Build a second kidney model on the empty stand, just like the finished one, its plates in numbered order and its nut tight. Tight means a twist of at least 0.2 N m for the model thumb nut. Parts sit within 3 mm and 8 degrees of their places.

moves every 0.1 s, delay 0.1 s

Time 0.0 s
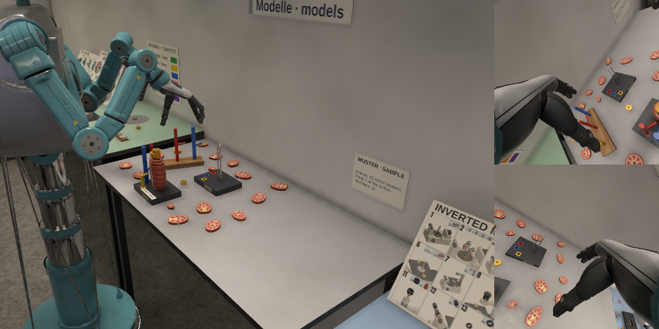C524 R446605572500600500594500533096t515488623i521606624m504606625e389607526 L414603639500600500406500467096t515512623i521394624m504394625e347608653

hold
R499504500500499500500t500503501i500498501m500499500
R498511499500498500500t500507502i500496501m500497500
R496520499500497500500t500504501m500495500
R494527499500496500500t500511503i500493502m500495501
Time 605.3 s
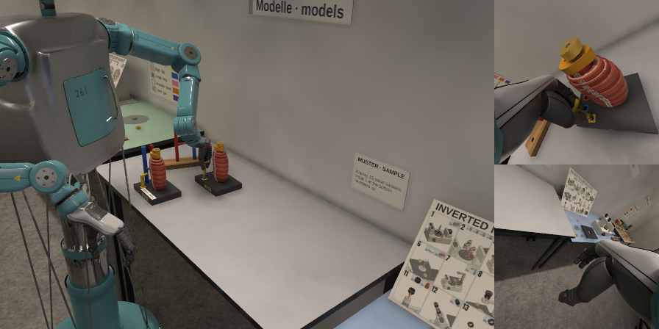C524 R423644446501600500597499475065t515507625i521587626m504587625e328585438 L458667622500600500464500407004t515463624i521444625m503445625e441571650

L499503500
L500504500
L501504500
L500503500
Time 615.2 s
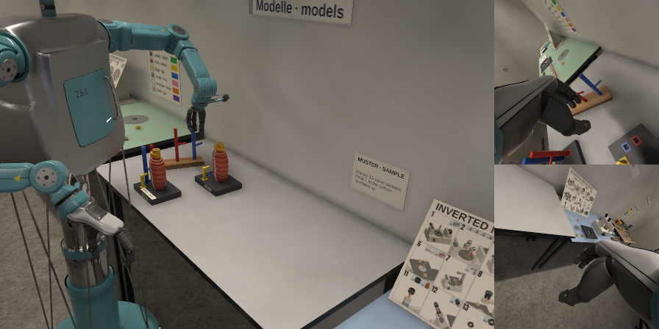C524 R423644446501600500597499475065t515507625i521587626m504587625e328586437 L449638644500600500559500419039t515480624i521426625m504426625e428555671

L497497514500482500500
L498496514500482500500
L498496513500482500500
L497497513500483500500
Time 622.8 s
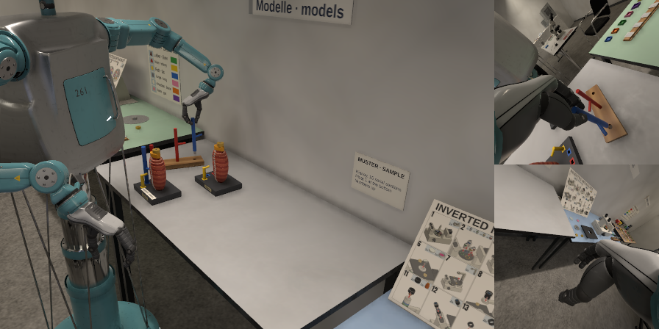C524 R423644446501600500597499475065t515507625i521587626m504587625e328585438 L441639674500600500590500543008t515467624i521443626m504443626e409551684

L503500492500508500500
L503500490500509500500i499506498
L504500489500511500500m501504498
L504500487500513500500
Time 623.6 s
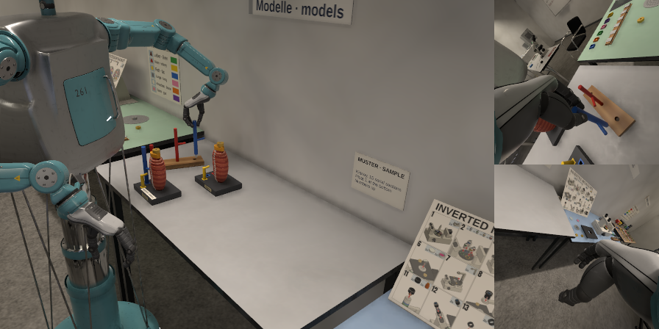C524 R423644446501600500597499475065t515507625i521587626m504587625e328585438 L445639665500600500599500511008t515466624i521443626m504443626e415553681

L505499487499513500500
L505500487500513500500
L505500487500513500500
L505500487500513500500
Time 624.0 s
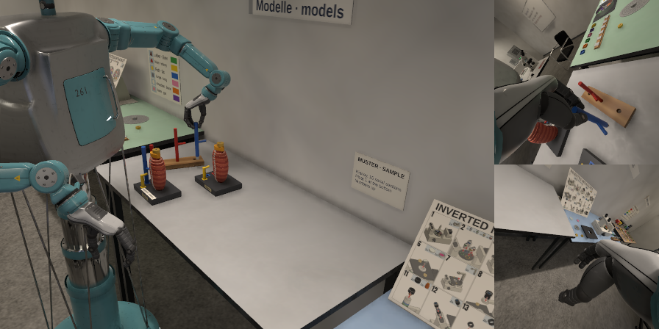C524 R423644446501600500597499475065t515507625i521587626m504587625e328585438 L447639659500600499600500491008t515466624i521443626m504443626e419554678

L504500487500514500500
L504500486500514501500e512499492
L505500487500513501500
L506500487500513500500
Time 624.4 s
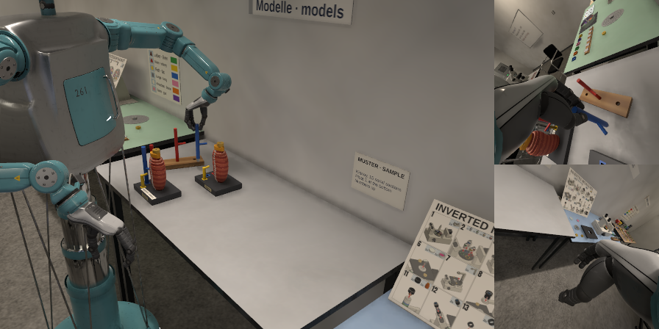C524 R423644446501600500597499475065t515507625i521587626m504587625e328585438 L449639653499600499596501471008t515466624i521443626m504443626e423554675

L504500487500513500500
L504500486499513500500
L504500486500514500500
L505500486500514500500
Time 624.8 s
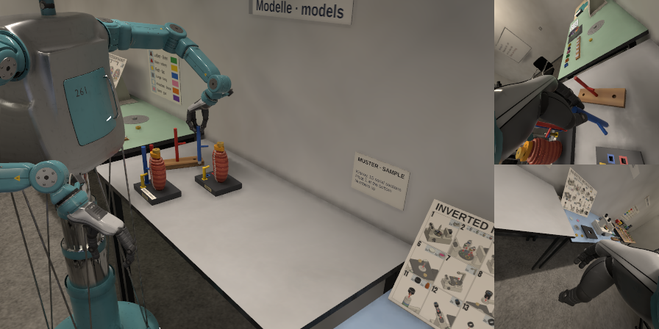C524 R423644446501600500597499475065t515507625i521587626m504587625e328585438 L451639648499600499588501453008t515466624i521443626m504443626e427555672

L505500486500513500500
L505500486500513500500
L506500486500513500500
L507500486500511500500
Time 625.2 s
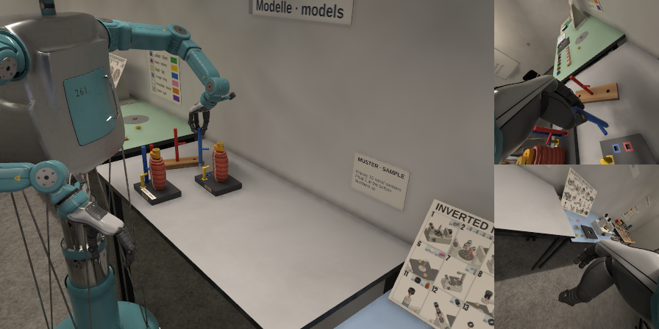C524 R423644446501600500597499475065t515507625i521587626m504587625e328585438 L453639642498600499577501436008t515466624i521443626m504443626e431556668

L508501485500510500500
L509503485500509500500
L509503487500508500500
L508503489500506500500
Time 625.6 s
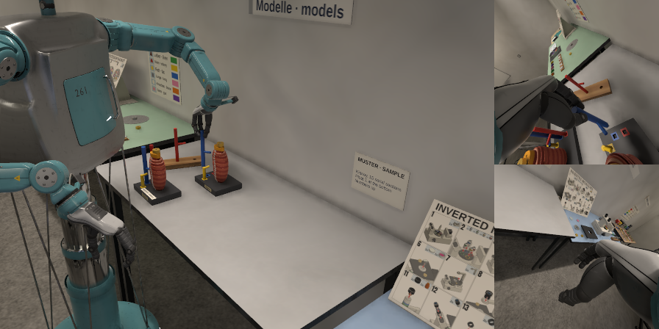C524 R423644446501600500597499475065t515507625i521587626m504587625e328585438 L457640636498600500568501427008t515466624i521443626m504443626e436557663

L507502490500505500500
L506502491500504500500
L504502493500503500500
L503503495500502500500
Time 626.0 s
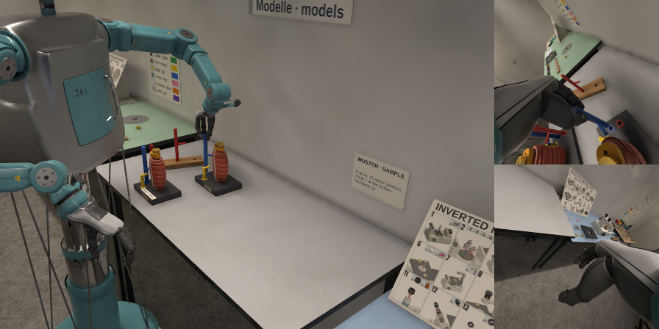C524 R423644446501600500597499475065t515507625i521587626m504587625e328585438 L459641632498600500563501423008t515466624i521443626m504443626e439558659

L502503496
L501502498
hold
hold
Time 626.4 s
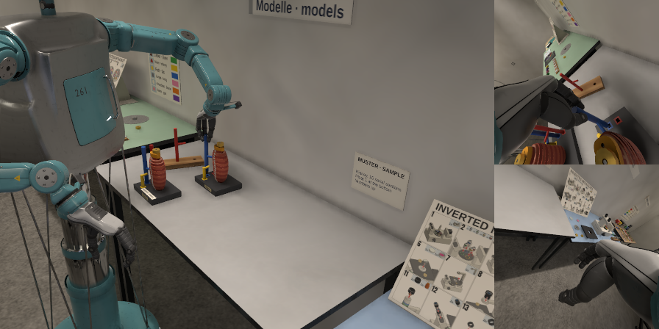C524 R423644446501600500597499475065t515507625i521587626m504587625e328585438 L460642631498600500563501422008t515466624i521443626m504443626e439559658

L501501500
hold
L501502500
L501502500500499500500
L501502500
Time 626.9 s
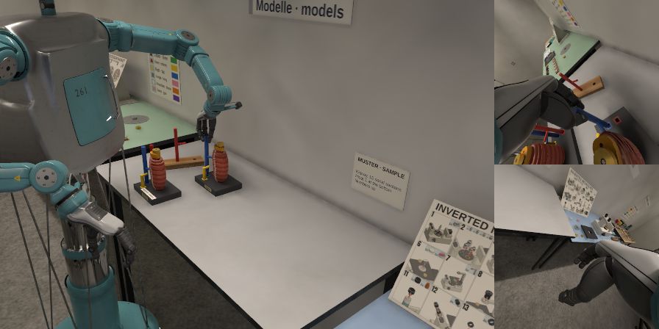C524 R423644446501600500597499475065t515507625i521587626m504587625e328585438 L460642631498600500563501422008t515466624i521443626m504443626e439559658

L501502499
hold
L500502500
Le502497499
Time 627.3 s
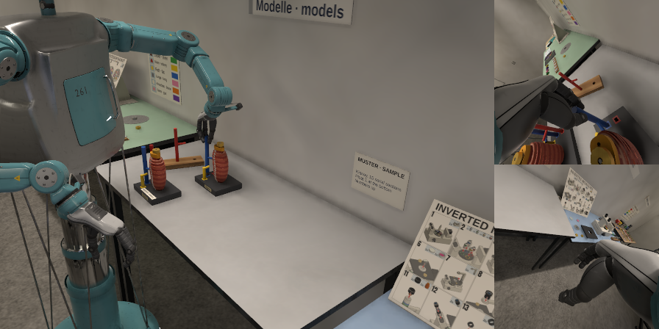C524 R423644446501600500597499475065t515507625i521587626m504587625e328585438 L460643631498600500563501423008t515466624i521443626m504443626e440560657

hold
hold
hold
hold
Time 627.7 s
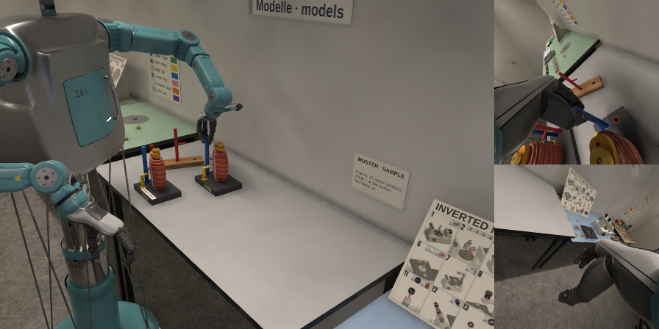C524 R423644446501600500597499475065t515507625i521587626m504587625e328586438 L460644631498600500563501423008t515466624i521443626m504443626e440559657

L500500501
hold
L501501501
hold
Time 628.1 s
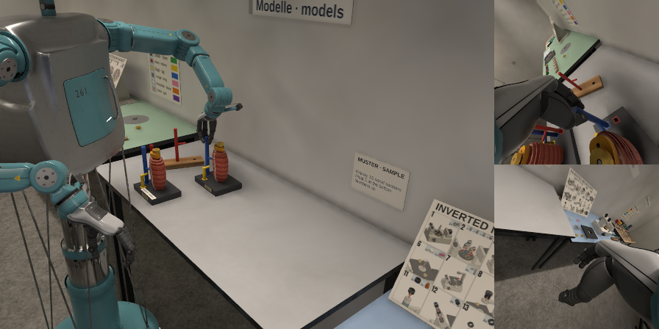C524 R423644446501600500597499475065t515507625i521587626m504587625e328586438 L461644631498600500563501423008t515466624i521443626m504443626e440559657

L500502500
hold
L500502500
Lt500493498m500505499
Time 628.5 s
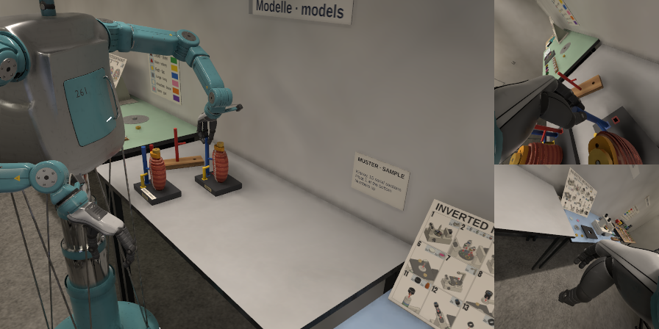C524 R423644446501600500597499475065t515507625i521587626m504587625e328586438 L461644631498600500563501423002t516463623i521446625m504444625e440559657

L500501500m500505498
L500502499t500496499i500502500
hold
L500501499m500504498
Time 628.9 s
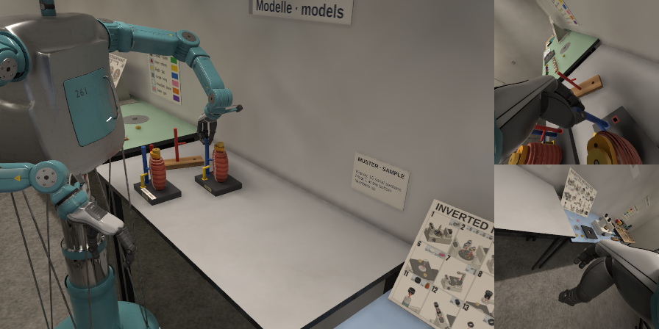C524 R423644446501600500597499475065t515507625i521587626m504587625e328586438 L461645631498600500563501423002t516463624i521447625m504444625e440560656

Lt499495498i500501499
hold
hold
L500501500
L500502500
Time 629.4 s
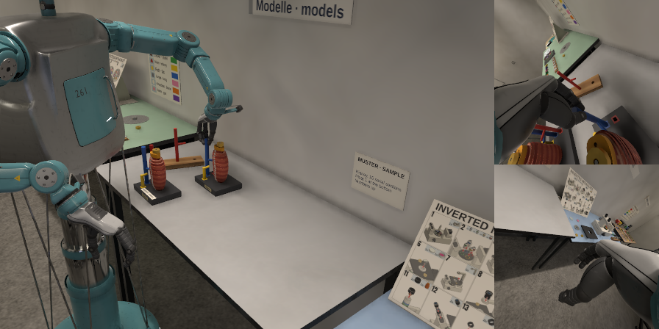C524 R423644446501600500597499475065t515507625i521587626m504587625e328586438 L461645631498600500563501423002t516463623i521447624m504444625e440560656

L500503500
L500503500
L500502500t499494499i500502500m501505498
L500502500
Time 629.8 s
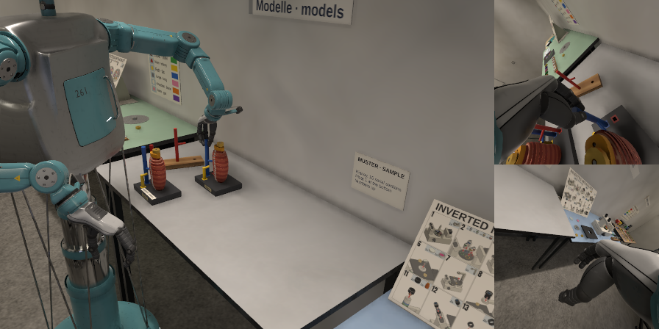C524 R423644446501600500597499475065t515507625i521587626m504587625e328586438 L460647631498600500563501423002t516463623i521447625m504444625e441560656

L500502500
L500502501t499493498i500502499m500506497
L500502501t499494498
L500503500
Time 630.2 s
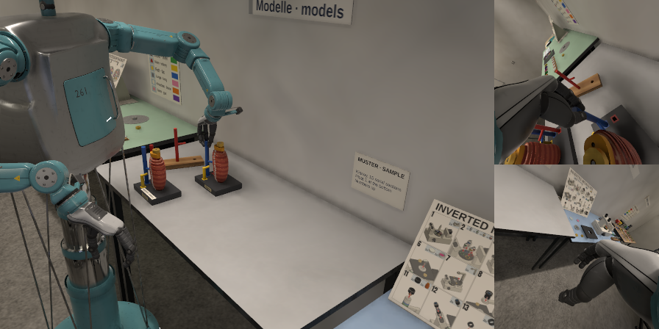C524 R423644446501600500597499475065t515507625i521587626m504587625e328586438 L460647631498600500563501423001t516462624i521448625m504444625e441561656

L500504500
L500504500t499492497i500502499m501507497
Lt500491497i500503499
L500503500
